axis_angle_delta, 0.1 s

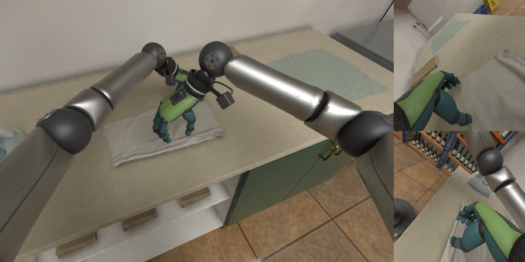R 473 54 116, 0 -1 -100, -33 94 0, 42, tips 15 18 124, 21 75 125, 4 76 125, -12 76 121, -27 78 109. L 710 31 31, -1 1 -100, -38 92 1, 80, tips 15 1 124, 21 -94 125, 4 -94 125, -13 -95 121, -28 -95 106. Camera 127 0 547, 64 0 -77, 1 -100 0

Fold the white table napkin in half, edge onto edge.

right position: 0.0 0.0 0.0; gripper: 4.2; thumb: 0.0 0.0 0.0; index: 0.0 0.0 0.0; middle: 0.0 -0.1 0.0; ring: 0.0 -0.1 0.0; little: 0.0 0.0 0.0
left position: 0.0 0.0 -0.3; rotation: 0.70 -0.05 0.72 0.3; gripper: 8.0; thumb: 0.0 0.0 0.0; index: 0.0 0.0 0.0; middle: 0.0 -0.1 0.0; ring: 0.0 0.0 0.0; little: 0.0 0.0 0.0
